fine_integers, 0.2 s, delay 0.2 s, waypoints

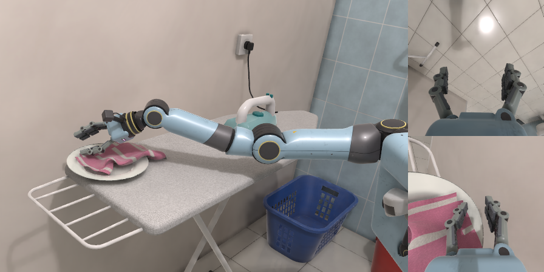R 915 -307 923, 86 -6 -51, 34 -68 65, 40. L 501 241 588, -1 0 -100, 0 100 0, 104. Camera 704 738 1426, -11 -91 -39, -99 7 12
91472,-30705,92290,22161,9214,12304,3980,50093,24121,58763,3,-31364,1,10400

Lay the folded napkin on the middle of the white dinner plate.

91705,-30197,92123,22058,9195,12541,3943,50024,24115,58780,5,-31412,-3,10400
